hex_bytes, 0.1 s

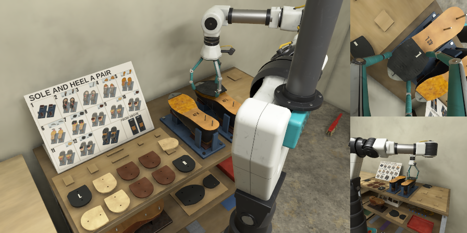R 145 681 1052, 2 100 -4, -58 -2 -82, 111, tips 0 -61 199, 53 31 199, -55 32 199. Base. Camera 823, 0 62 78, 100 0 0

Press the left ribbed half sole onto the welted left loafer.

7FD80281E80080080072D800800800800800800800800800800800800
